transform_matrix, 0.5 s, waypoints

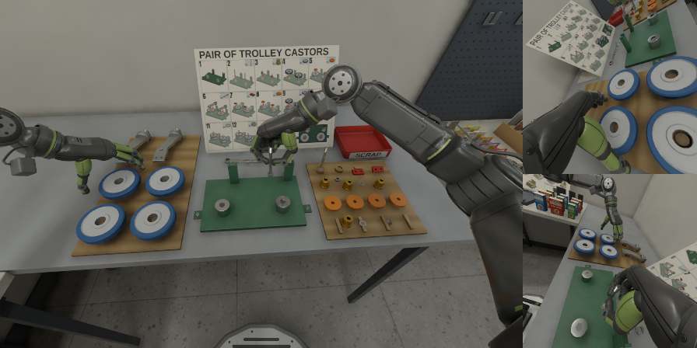R 459 -16 120, -28 14 -95, 29 96 5, 0, tips 17 35 106, 19 54 108, 6 45 64, -10 42 57, -22 42 52. L 469 373 62, 1 1 -100, -63 78 0, 96, tips 15 19 119, 21 -113 120, 4 -113 121, -13 -114 118, -28 -111 98. Base. Head 0 48. Camera 102 2 489, 67 0 -75, 0 -100 0
right matrix: -0.916 0.289 -0.280 0.459 0.260 0.956 0.138 -0.016 0.307 0.053 -0.950 0.120; gripper: 0.000; thumb: 0.017 0.035 0.106; index: 0.019 0.054 0.108; middle: 0.006 0.045 0.064; ring: -0.010 0.042 0.057; little: -0.022 0.042 0.052
left matrix: -0.779 -0.627 0.009 0.469 -0.627 0.779 0.006 0.373 -0.011 -0.001 -1.000 0.062; gripper: 0.096; thumb: 0.015 0.019 0.119; index: 0.021 -0.113 0.120; middle: 0.004 -0.113 0.121; ring: -0.013 -0.114 0.118; little: -0.028 -0.111 0.098
base: 0.000 0.000 0.000
head: 0.001 0.839

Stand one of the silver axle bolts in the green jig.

right matrix: -0.916 0.290 -0.277 0.409 0.257 0.955 0.151 0.094 0.308 0.068 -0.949 0.092; gripper: 0.001; thumb: 0.018 0.038 0.104; index: 0.020 0.051 0.106; ring: -0.011 0.042 0.057; little: -0.021 0.041 0.052
left matrix: -0.779 -0.627 0.010 0.469 -0.627 0.779 0.007 0.374 -0.012 -0.001 -1.000 0.062; ring: -0.013 -0.115 0.117
head: 0.004 0.837
